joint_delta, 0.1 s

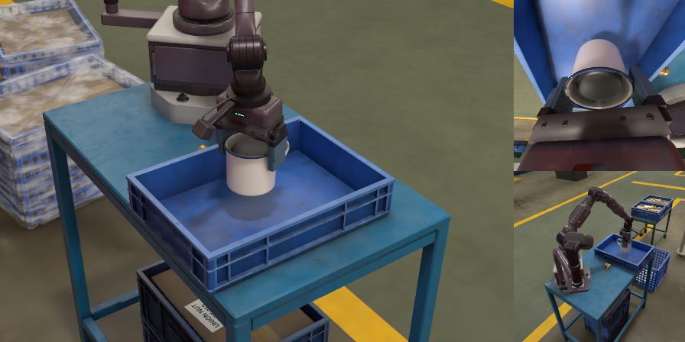R joints -30 43 -10 95 14 46 34, 397 174 129, -8 3 -100, -37 -93 0, 85. Camera 1451 374 791, -82 -15 -55, -18 98 0

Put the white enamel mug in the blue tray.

R500545511488509464501490
